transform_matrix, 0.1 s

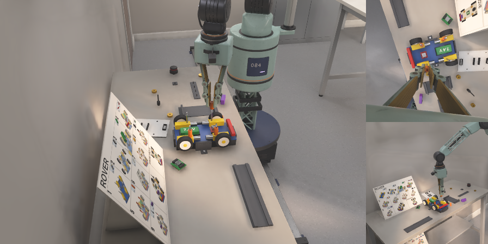R 812 -387 149, 0 0 -100, -36 -93 0, 14. Base. Camera 1847 -574 798, -81 6 -58, 9 100 -3
matrix: 0.931 -0.364 0.000 0.812 -0.364 -0.931 -0.003 -0.387 0.001 0.003 -1.000 0.149; gripper: 0.014
base: 0.000 0.000 0.000

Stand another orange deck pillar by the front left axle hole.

matrix: 0.931 -0.364 0.000 0.813 -0.364 -0.931 -0.003 -0.386 0.001 0.003 -1.000 0.143; gripper: 0.000
